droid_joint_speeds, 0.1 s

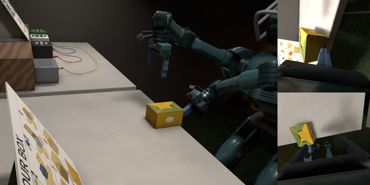R joints 111 20 -87 57 101 -110 -141, 556 -153 184, 0 0 -100, 1 -100 0, 110. L joints 109 3 -116 111 -137 84 31, 490 -35 18, 85 0 -53, -53 -1 -85, 0. Torso joints 254. Base. Camera 1059 760 474, -40 -85 -36, -92 39 9

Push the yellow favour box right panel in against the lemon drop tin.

[-0.01, 0.01, 0.00, 0.02, 0.00, 0.01, 0.01, 0.00, 0.01, -0.02, -0.06, -0.09, 0.00, -0.10, -0.01, 1.00, 0.007, 0.000, 0.000, 0.00]
